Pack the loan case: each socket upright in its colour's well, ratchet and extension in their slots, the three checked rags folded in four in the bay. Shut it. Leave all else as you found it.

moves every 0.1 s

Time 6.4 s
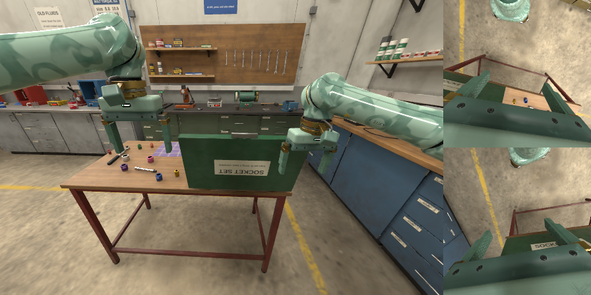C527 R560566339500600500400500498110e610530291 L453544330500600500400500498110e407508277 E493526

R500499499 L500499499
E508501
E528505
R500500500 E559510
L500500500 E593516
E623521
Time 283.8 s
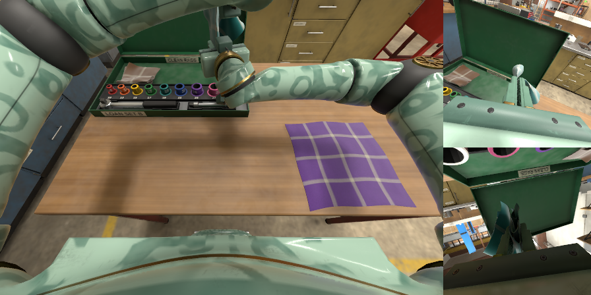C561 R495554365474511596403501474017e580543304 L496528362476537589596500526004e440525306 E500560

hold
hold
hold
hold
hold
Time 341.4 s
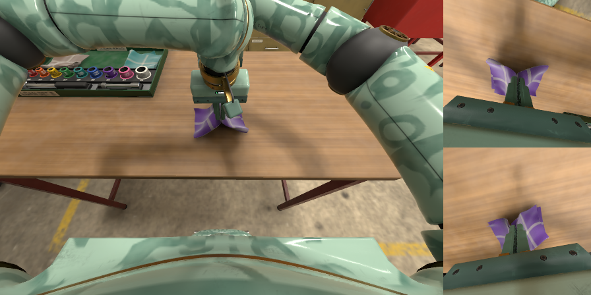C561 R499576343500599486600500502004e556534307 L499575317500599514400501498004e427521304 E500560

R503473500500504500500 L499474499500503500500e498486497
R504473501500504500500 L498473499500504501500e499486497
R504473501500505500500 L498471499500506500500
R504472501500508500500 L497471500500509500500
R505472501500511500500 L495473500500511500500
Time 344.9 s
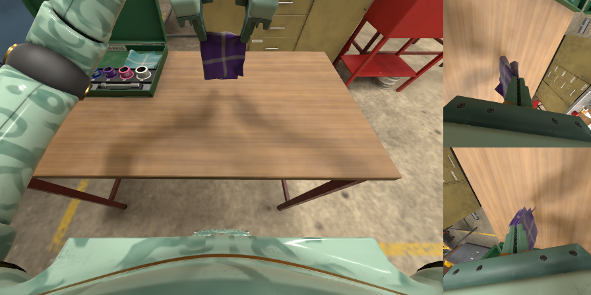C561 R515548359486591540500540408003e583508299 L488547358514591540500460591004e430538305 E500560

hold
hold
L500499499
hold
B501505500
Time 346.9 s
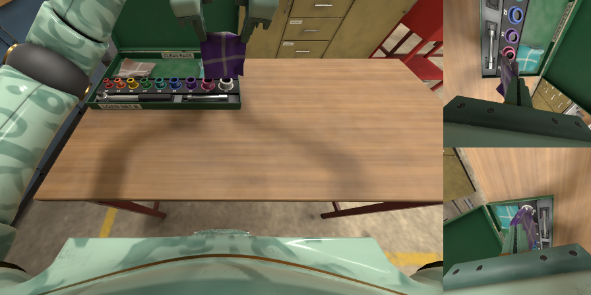C561 R515548359486591540500540408003e587508299 L488547358514591540500460592004e433538305 E500560

B512567500
B512563499
B512559499
B511553500
B509546500
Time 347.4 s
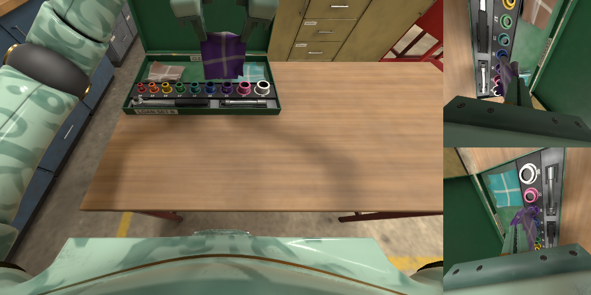C561 R515548359486591540500540408003e586508299 L488547358514591540500460592004e433538305 E500560

B507540500
B506532500
B505524500
B503515500
B501507500
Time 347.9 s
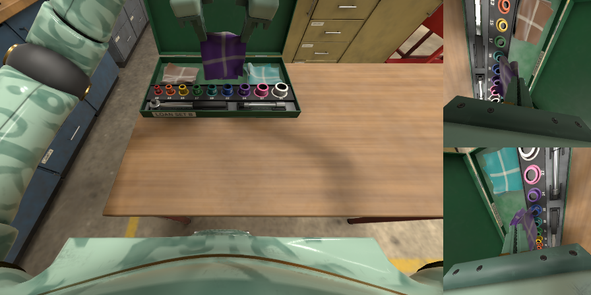C561 R515548359486591540500540408003e584508299 L488547358514591540500460592004e430538305 E500560

hold
hold
hold
hold
hold
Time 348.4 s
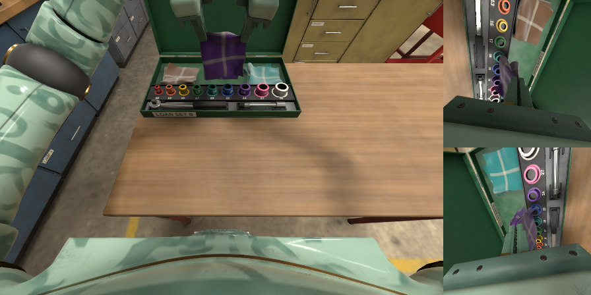C561 R515548359486591540500540408003e583508299 L488547358514591540500460592004e430538305 E500560

hold
hold
hold
hold
hold
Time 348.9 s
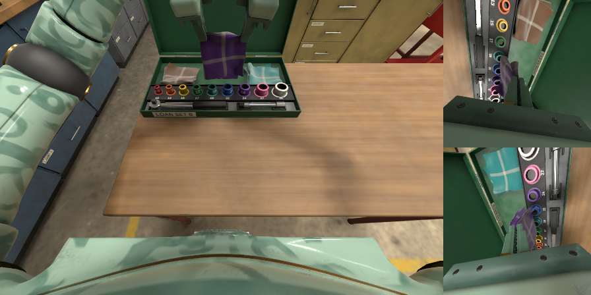C561 R515548359486591540500540408003e583508299 L488547358514591540500460592004e430538305 E500560

hold
hold
hold
hold
hold
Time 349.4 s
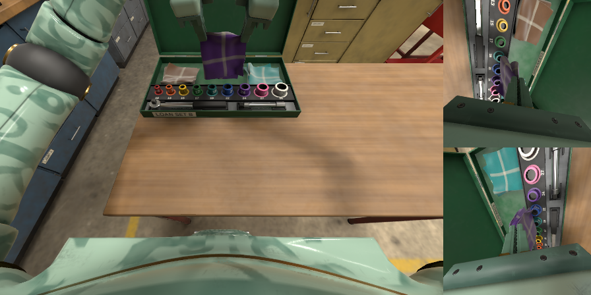C561 R515548359486591540500540408003e583508299 L488547358514591540500460592004e430538305 E500560

hold
hold
hold
hold
hold
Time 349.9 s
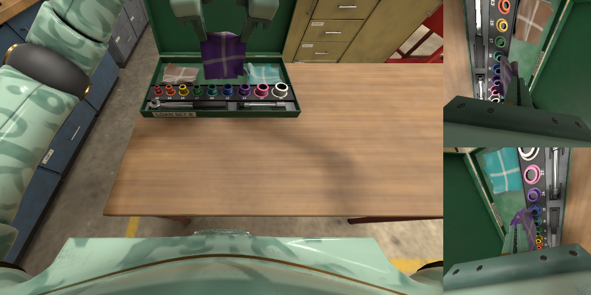C561 R515548359486591540500540408003e583508299 L488547358514591540500460592004e430538305 E500560

R499499504502500500500 L500501505502500500500
R498498511505499500500 L499502512504500500500
R497500523508499500500 L498504524508500500500
R496502535511500500500 L498504534512500500500
R496504544514500500500 L498505542514500500500
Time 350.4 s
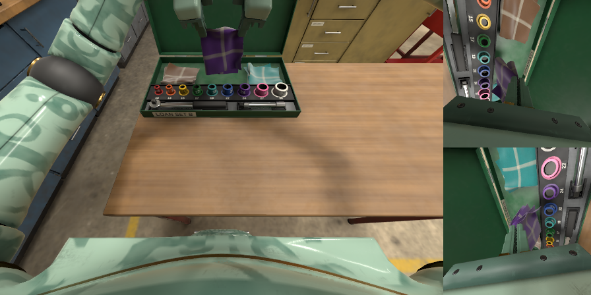C561 R513548370486585550501551414003e581511301 L487549370513585550500449586004e433543305 E500560

R496504549515500500500 L498505546515500500500
R497507549514500501500 L499506548515500500500
R499510548513500501500 L499508548514500500500
R501512545512500500500 L499510545512500500500
R501513541510500500500 L500512541511500500500
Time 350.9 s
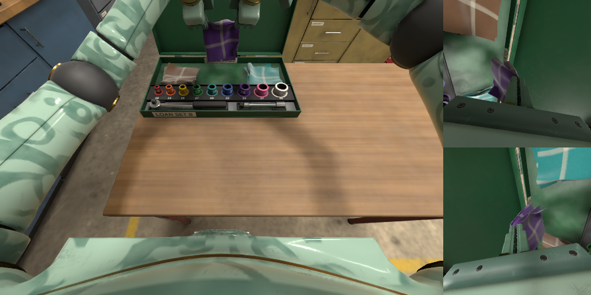C561 R512553395486573567501568427003e571521305 L487554394513573567500432574004e439545305 E500560

R501515533508500500500 L500515534509500500500
R502517525506500500500 L499518526506500499500
R502517515504500500500e492509502 L499518515
R500516507 L500516506502500500500
R499513499 L501513499
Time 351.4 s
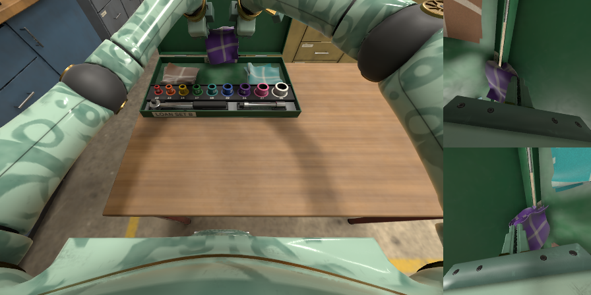C561 R513562404486568572501573431003e565527307 L486563403513568572500427569004e442546305 E500560

R499511495 L500510495
R500509492499500500500 L499509492499500500500
R499508489498500500500 L499508490497500500500
R500507487497500500500 L499506488496500500500
R500506486496500500500 L500505486496500500500
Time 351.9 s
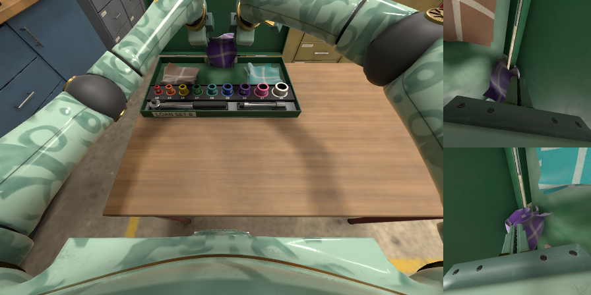C561 R513567399486570570501571429003e568529307 L486567399513571570500430571004e440551304 E500560

R499505485495500500500 L501504485496500500500
R499504484495500500500 L500503484495500500500
R499504482494500500500 L500503483494500500500
R498504481493500500500 L500504481493500500500
R499506480492500500500 L500507479492500500500
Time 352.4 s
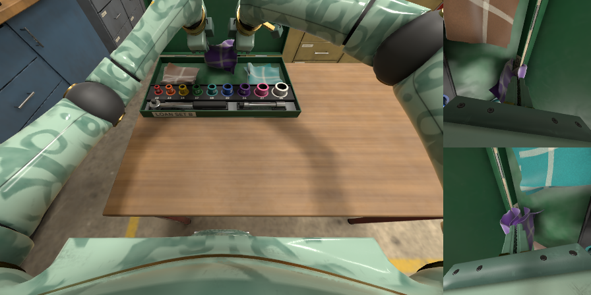C561 R512569391486577562501563422003e572529306 L486569390513577562499437578004e437554303 E500560

R500508479491500500500 L500509478491500500500
R500511476489500500500 L501511477489500500500
R500513475488500500500 L501512478488500500500
R500516477486500500500 L501515478486500500500
R500518479485500500500 L500519479485500500500
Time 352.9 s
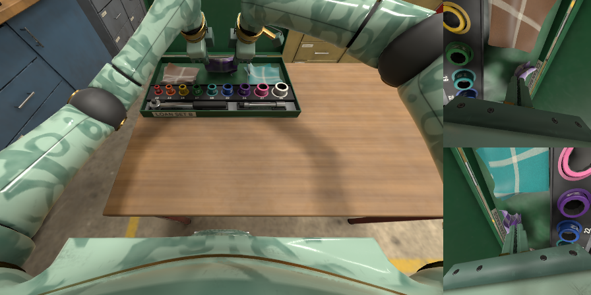C561 R512577379486588545500545411003e574529306 L487576379513588545499454589004e437557303 E500560

R500520481485500500500e494502501 L500521481484500500500
R500521483485500500500 L500522482484500500500
R501520486485500500500 L499520484486500500500
R500518488487500500500 L498518487488500500500
R500512493491500500500 L499513492491500500500
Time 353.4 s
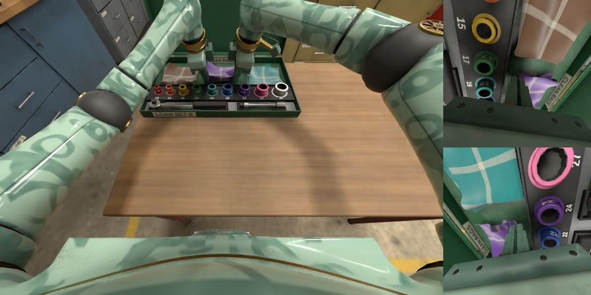C561 R512587372486597522501522402003e570532306 L486587371514597522499478597004e439558302 E500560

R500506496495500500500 L501507496494500500500
R501502498 L501502498
R500501499499500500500
L499499499500500500500
hold
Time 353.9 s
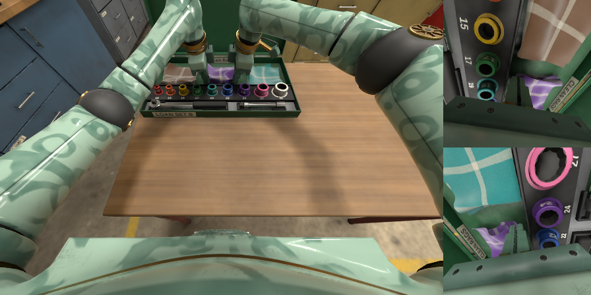C561 R512588372486597518501519402003e568533307 L486588371514597519499481598004e441557303 E500560

hold
hold
hold
L499499500
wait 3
R499494500502500500500 L500495501501500500500
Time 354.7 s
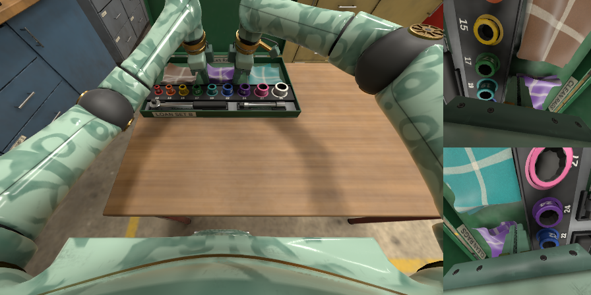C561 R512588372486597519501519402003e568533307 L486588371514597519499481598004e441557303 E500560

R499489501504500499500 L500490503503500500500
R501482504507500499500 L500483506507500500500
R502478507509500500500 L500478508510500500500
R503475510510500500500 L502476509511500500500
R503475510511500500500 L503477510511500500500
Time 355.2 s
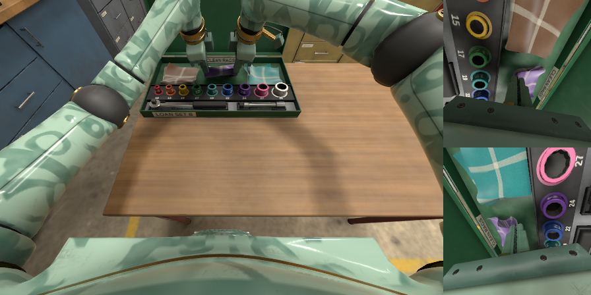C561 R513578375486594532501533405003e571529306 L486579375514594533499467594004e439555303 E500560

R503476511512500500500 L502478512511500500500
R503477512512500501500 L502477513512500500500
R503478514512500500500 L503476515512500500500
R504477515512500500500 L504476516513500500500
R503478516513499500500 L504477518513500500500
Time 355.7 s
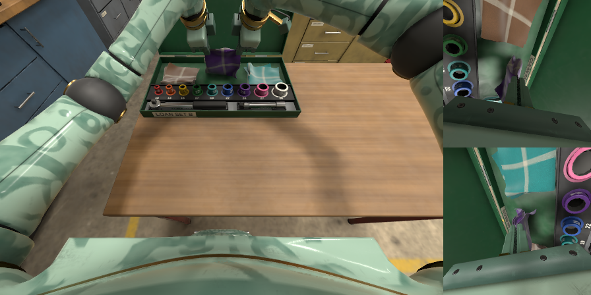C561 R515566382486585552501552415003e575525305 L488567383513585552499448585004e439552304 E500560

R503479518513500500500e504493498 L503479519514500500500
R503482522513500500500 L503482521514500500500
R503483525513500500500 L504484523514500500500
R504487525513500500500 L505486524513500500500
R505490524512500500500 L506489524511500500500
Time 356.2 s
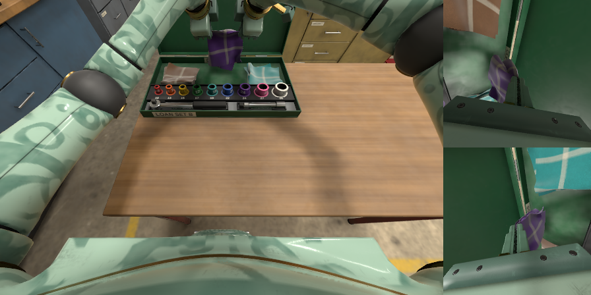C561 R516558394486571569501570429003e575524305 L490559395513571569499430572004e440549305 E500560

R504493522509500500500 L506493523509500500500
R504495519507500500500 L504496520508500500500
R502498514505500500500 L502498514
R502499508503500500500 L501498508503500500500
R500499503 L501498503
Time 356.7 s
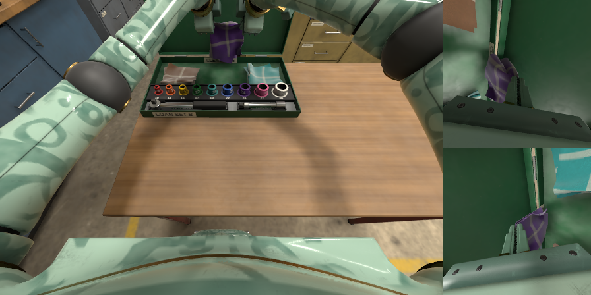C561 R518557402486564575501576435003e573526306 L491557403513564575500424565004e445545305 E500560

L500500500
hold
hold
hold
hold
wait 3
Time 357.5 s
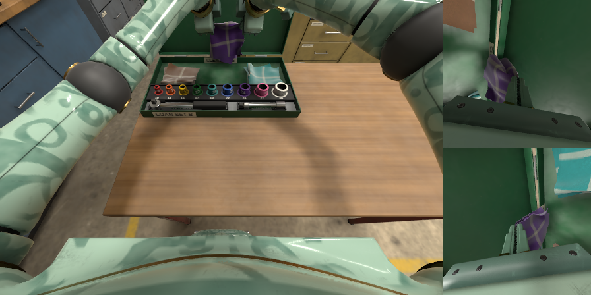C561 R518557402486564575501576435003e572526306 L491557403513564576500424565004e445545305 E500560

R499497496498501503500 L500494494498502502500
R497494491495502506500 L499489488495503504500
R497491484492503509500 L499483482492503508500
R497490478490504510500 L499480480490504510500
R498491476490504512500 L499479480490504512500
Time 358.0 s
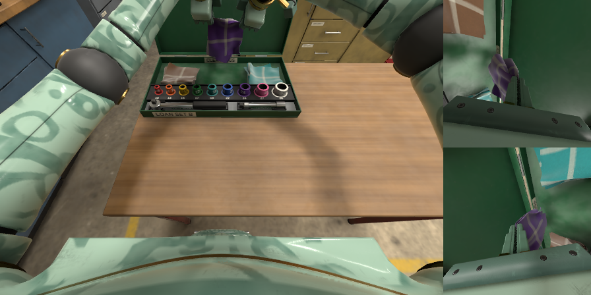C561 R516554396480570568488567427003e575524305 L491550396509574567512433573004e446540306 E500560

R497492476490505513500 L498481482490505513500
R496495476491506513500e515493495 L498483483491505514500
R494497475492506513500 L498485484492506514500
R493498475493506514500 L499487484493507514500
R493499477493506514500 L500488485494507514500
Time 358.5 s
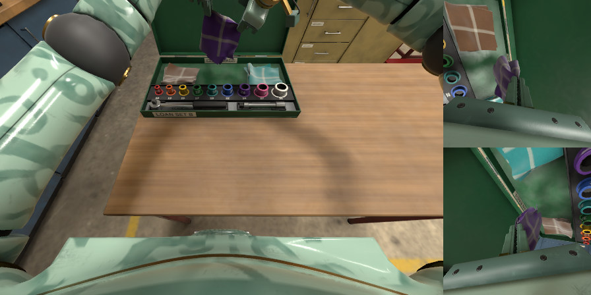C561 R514552384469573561466551421003e583522303 L490543388496583555535449579004e453530305 E500560

R492501478494507515500 L500488485495507514500
R491501478496508515500 L499488485496507515500
R491500480497508514500 L498489486497508515500
R490500482497508514540 L498490488498508515500
R489501483498508514540 L499492490499509514500
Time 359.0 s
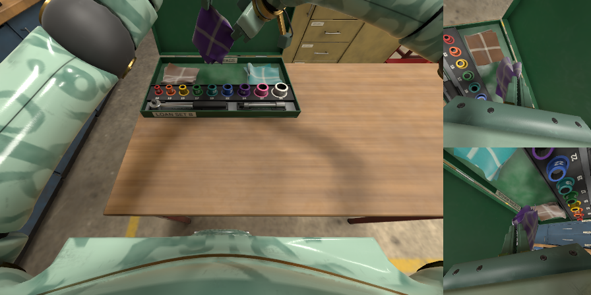C561 R509553373460568561443534425020e591525301 L490538381481583552557466575004e457525304 E500560

R489502484499508514540 L500493490499509513500
R491502487500507512515 L500495491500507511500
R493501491500506508500 L500496493500505508500
R497498493500503504500 L499498497500503505500
R500495493
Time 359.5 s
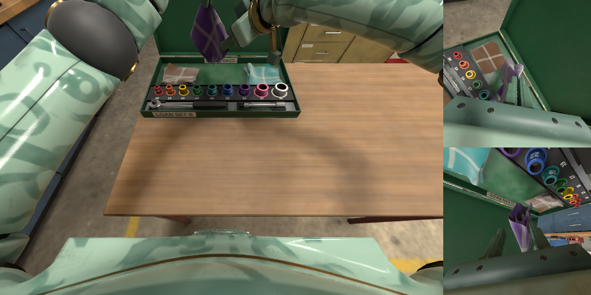C561 R506553368456562565432524431050e594527300 L489536378474580554568476569004e458526304 E500560

R507489489 L500499499
R513483483
R522479478 L499499499500503502500
R527479477500500500510 L498499499501506505500
R523487484500498499500 L498499500501509508500
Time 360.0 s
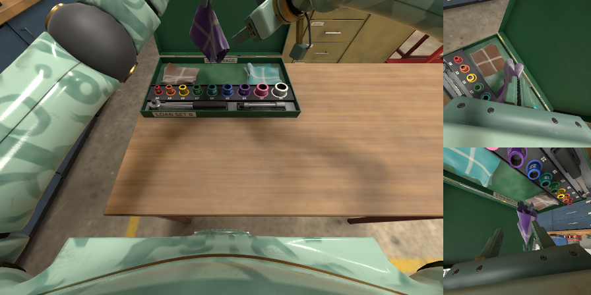C561 R516544359456562565432524431060e603523294 L489536378474579556573478565004e457527304 E500560

R516496492500496497500e513495490 L499500500502511510500e490504503
R512501497499495496500 L498501500502513510500
R513501498499494496500 L497500500502513510500
R515502497499493495500 L498499500502514510500
R518503497500493494500 L499500500502514509500
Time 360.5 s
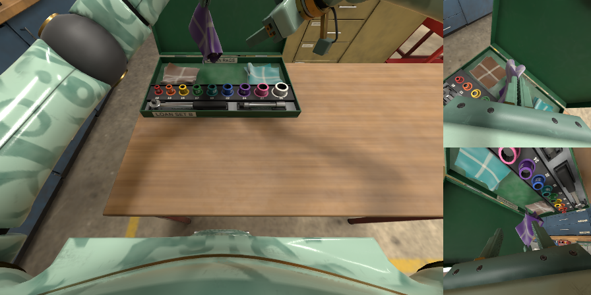C561 R523545357454566560441528424060e609522290 L488536379474571565589491545004e451530305 E500560

R518503497500493494500 L498500500502514508500
R518503497499492494500 L497500500502514508500
R519504497499492494500 L498500500502515508500
R520504497499492494500 L498501500502515508500
R520504496500491494500 L498501501502515507500
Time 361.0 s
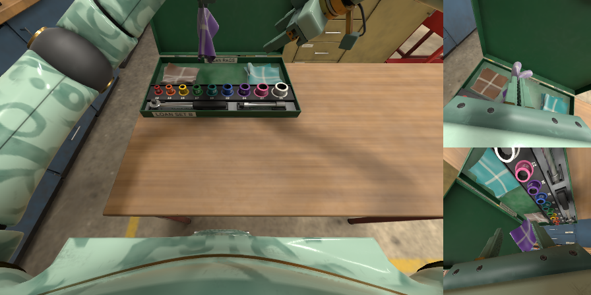C561 R533547356453571553456533416060e614524285 L487537379482566573598504520004e443534306 E500560

R520504496500491493500 L498501501502515507500
R521504495499491493500 L498500500501515506500
R521504495499491493500 L498501500501516506500
R521503495499491494500 L499501502500516506500
R521503496500492494500 L499502503500516507500
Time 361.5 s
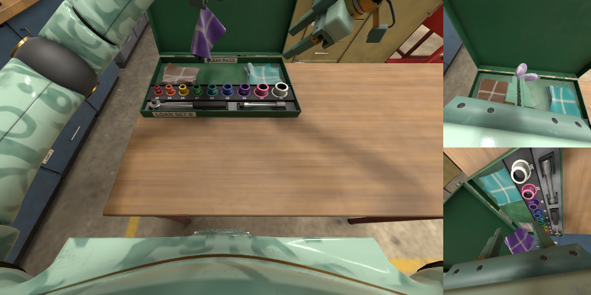C561 R544549354454577544475536410060e619525281 L486538380496564577599515493004e434537306 E500560

R521503497500492493500 L499502505500515507500
R520503496499492493500 L500502507501515506500
R518502496499492494500 L499502510501515506500
R517503497500493495500 L499503512500516506500
R516504497500494495500 L499503513500516507500
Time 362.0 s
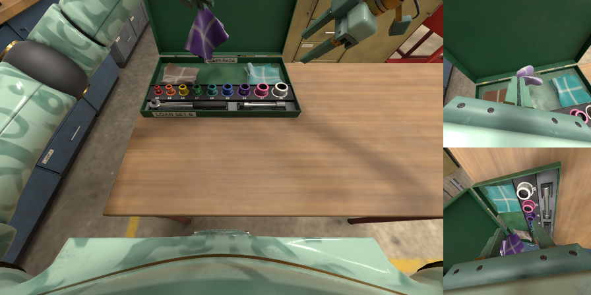C561 R554551353457582538491538408060e621526278 L486539385510564576590527466003e429538305 E500560

R514503498499494495500 L499503514501516507500
R513502498499495496500 L499503515501515507500
R510502498500495497500 L499504517500515507500
R506501498500497498500 L500504518500515507500
L500504519501515508500
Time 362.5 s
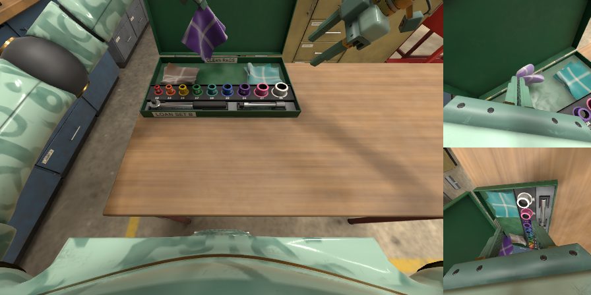C561 R559552352458584534501538407060e622527277 L485542394521566572574538444003e430536305 E500560

R500499499 L499504516501512507500
L500502512500509505500
L500500506500505503500
hold
hold
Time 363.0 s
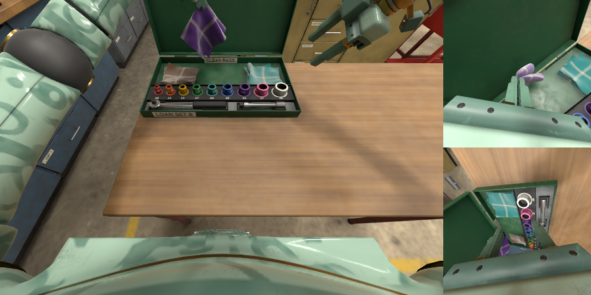C561 R559552352459584534500537407060e622526277 L485543399525567570564542436003e434534306 E500560

hold
hold
hold
hold
hold
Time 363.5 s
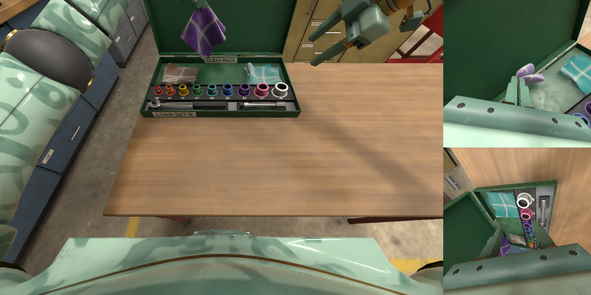C561 R559552352459584534500537407060e622526277 L485543399525567570564542436003e434534306 E500560

hold
hold
hold
hold
hold
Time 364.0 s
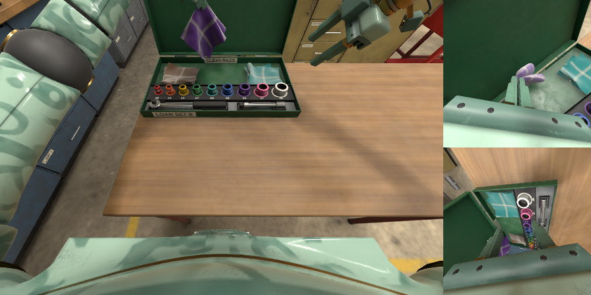C561 R559552352459584534500537407060e622526277 L485543399525567570564542436003e434534306 E500560

hold
hold
hold
hold
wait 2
L497502502501500500500
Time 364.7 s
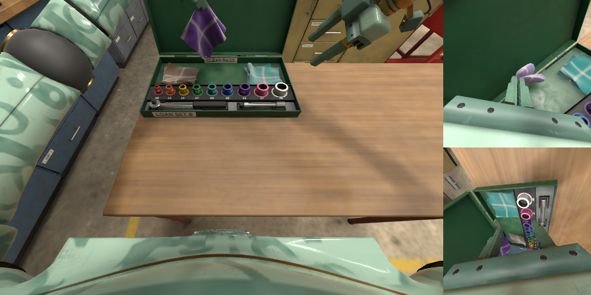C561 R559552352459584534500537407060e622526277 L485543399525567570564542436003e434534306 E500560

L495505504501499501500
L493507506502498502500
L493508507503498502500
L492509507502498502500
L493510505501498502500
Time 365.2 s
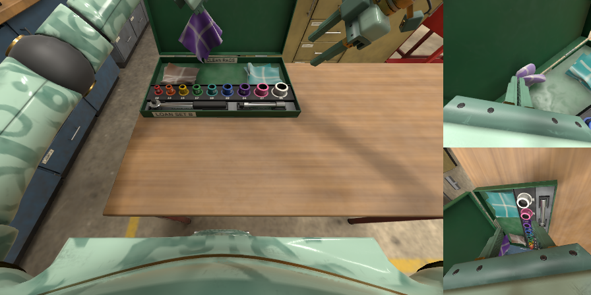C561 R559552352459584534500537407060e622526277 L482547402521566573565546439003e433536306 E500560

L497511502501499501500
L500512499
L502511497
L504510495
L506507493
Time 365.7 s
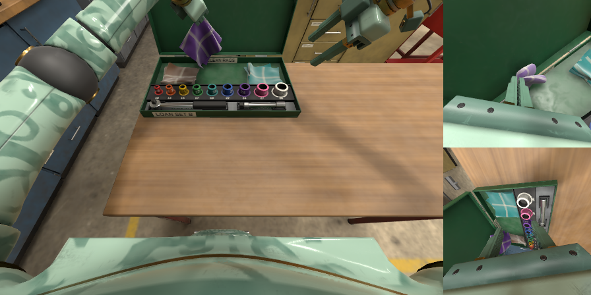C561 R559552352459584534500537407060e622526277 L482553402520565573565547440003e432540305 E500560

L507504491
L507503490
L509504490
L510504490
L510504489499500500500
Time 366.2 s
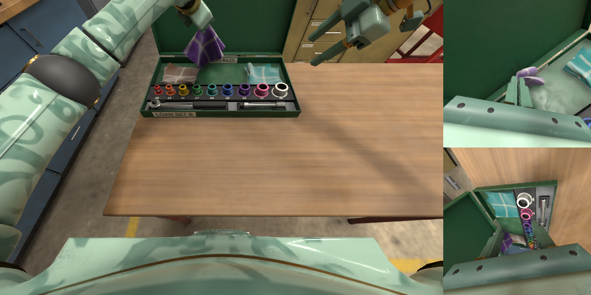C561 R559552352459584534500537407060e622526277 L486555398520565573565547440003e431543305 E500560

L511505489499500499500
L512505488499500499500
L512505489499500499500
L511505489498501499500
L511506488498501498500
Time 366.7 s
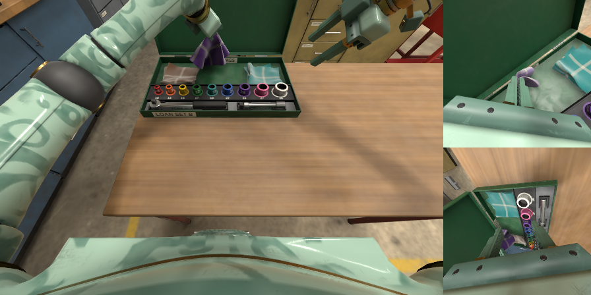C561 R559552352459584534500537407060e622526277 L492558392521566572566545439003e432545305 E500560

L511506488498500498500
L511508488498500497500
L511509488497500497500
L511510487497500497500
L512511486496500497500
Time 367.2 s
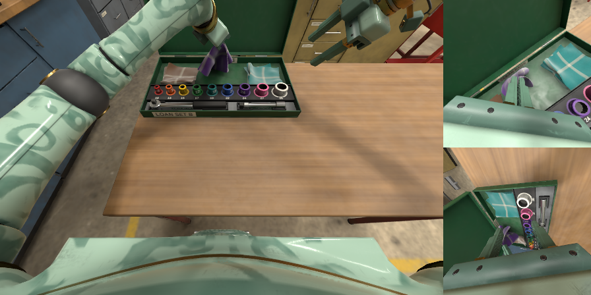C561 R559552352459584534500537407060e622526277 L498563386524568569568539438003e432549304 E500560

L513512487496500496500
L513512488495500496500
L512514488495500496500
L511514489494500496500
L510514490494500497500
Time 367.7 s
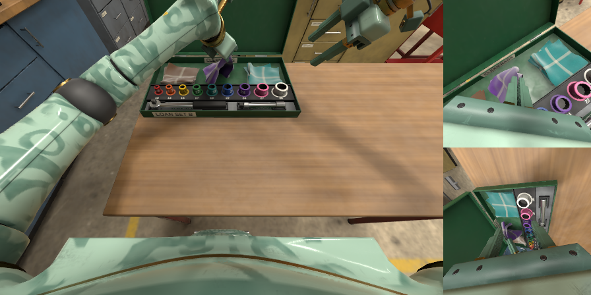C561 R559552352459584534500537407060e622526277 L505570380529572563571528435003e434553304 E500560

L511515490494499498500
L511516490495499498500
L510516491495500498500
L508516491495500498500
L507517491495500498500
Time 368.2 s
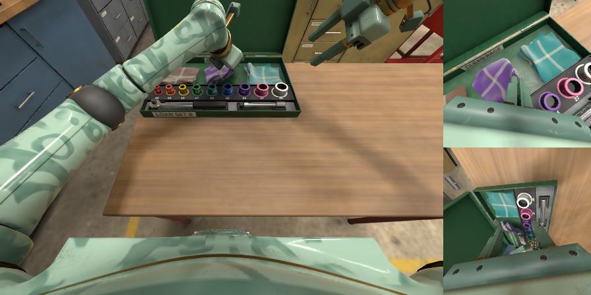C561 R559552352459584534500537407060e622527277 L510578375531577556572519433003e437556303 E500560

L506516492495499498500
L505515493495499499500
L504512494496500499500
L503508496
L501504498499500499500
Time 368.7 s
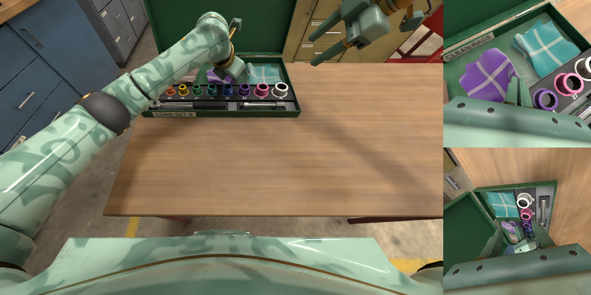C561 R559552352459584534500537407060e622526277 L512586372533580551573513433003e438559302 E500560

L501501499499500500500
hold
hold
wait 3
E500488
E500461
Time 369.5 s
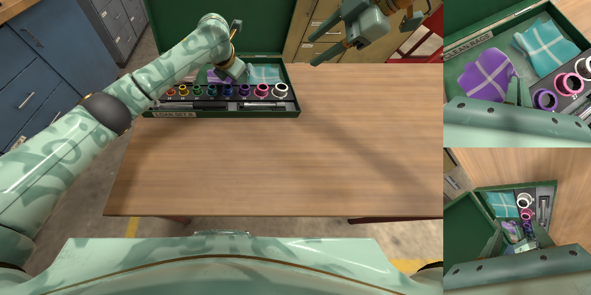C560 R559552352459584534500537407060e622527277 L513586372533580550573512433003e439559302 E500560

E500427
E500400
E500390
E500400
E500429
